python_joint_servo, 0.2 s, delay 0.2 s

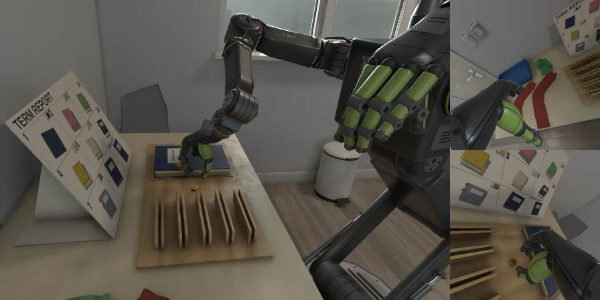R joints 103 17 -121 93 -108 87 -47, 529 -134 66, 1 0 -100, 57 -82 0, 31, tips 15 24 124, 23 70 125, 6 70 125, -10 40 66, -21 39 60. L joints 87 59 -41 112 76 -109 42, 443 299 341, 0 0 -100, -100 0 0, 96, tips 15 12 123, 21 -106 124, 4 -106 125, -13 -107 122, -28 -104 102. Torso joints 330. Base. Camera 760 540 466, -38 -82 -43, -92 39 6
right.servo_j([1.806, 0.305, -2.109, 1.630, -1.878, 1.510, -0.823])
right.gripper.move(0.031)
right.move_thumb(0.015, 0.024, 0.124)
right.move_index(0.023, 0.070, 0.125)
right.move_middle(0.006, 0.070, 0.125)
right.move_ring(-0.010, 0.040, 0.066)
right.move_little(-0.021, 0.039, 0.060)
left.servo_j([1.519, 1.033, -0.718, 1.955, 1.331, -1.898, 0.735])
left.gripper.move(0.096)
left.move_thumb(0.015, 0.012, 0.123)
left.move_index(0.021, -0.106, 0.124)
left.move_middle(0.004, -0.106, 0.125)
left.move_ring(-0.013, -0.107, 0.122)
left.move_little(-0.028, -0.104, 0.102)
torso.move(0.330)
base.move(0.000, 0.000, 0.000)

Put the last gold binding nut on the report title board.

right.servo_j([1.745, 0.285, -2.133, 1.592, -1.920, 1.475, -0.800])
right.gripper.move(0.025)
right.move_thumb(0.015, 0.026, 0.124)
right.move_index(0.023, 0.068, 0.126)
right.move_middle(0.006, 0.069, 0.125)
right.move_ring(-0.010, 0.040, 0.065)
